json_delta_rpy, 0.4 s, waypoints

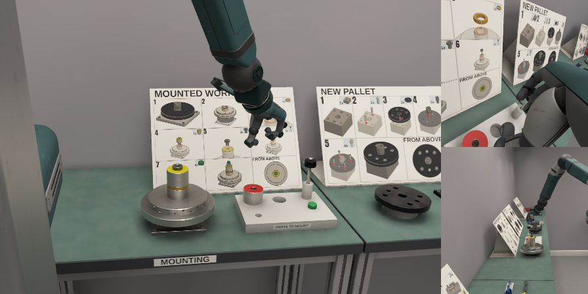R 459 -508 180, 24 2 -97, 34 -94 7, 24, tips 16 19 106, 16 74 107, 6 43 74. Camera -328 -173 483, 90 -26 -35, -27 -96 3

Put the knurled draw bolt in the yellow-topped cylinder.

{"arm": {"position": {"x": -4.9, "y": -130.3, "z": -21.5}, "rotation": {"roll": -1.0, "pitch": 14.0, "yaw": 10.0}, "grip": 0.26, "thumb": {"thumb_x": 0.6, "thumb_y": -0.3, "thumb_z": 0.4}, "index": {"index_x": -0.1, "index_y": -0.1, "index_z": -0.1}, "middle": {"middle_x": 0.0, "middle_y": 0.2, "middle_z": -0.2}}}
